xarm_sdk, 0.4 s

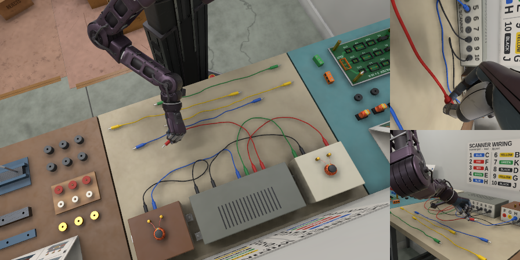R 235 -379 60, -7 -61 -79, 99 -12 0, 1, tips 12 30 105, 13 50 105, 6 37 56, -9 35 50, -18 34 45. Base. Camera 544 -514 965, -28 23 -93, 72 69 -5
arm.set_servo_cartesian([235.0, -378.6, 59.8, 179.8, 38.0, 82.8])
arm.set_gripper_position(12)
arm.move_thumb(12.4, 29.9, 104.9)
arm.move_index(13.1, 50.2, 105.4)
arm.move_middle(5.6, 37.1, 56.0)
arm.move_ring(-8.6, 35.0, 49.8)
arm.move_little(-18.2, 33.7, 45.0)
base.move(0.0, 0.0, 0.0)

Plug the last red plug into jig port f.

arm.set_servo_cartesian([252.1, -402.7, 61.0, 179.8, 38.0, 97.4])
arm.set_gripper_position(6)
arm.move_thumb(13.1, 35.7, 103.5)
arm.move_index(14.0, 44.1, 103.7)
arm.move_middle(5.5, 37.1, 55.8)
arm.move_ring(-8.6, 35.1, 49.9)
arm.move_little(-18.0, 33.6, 45.1)
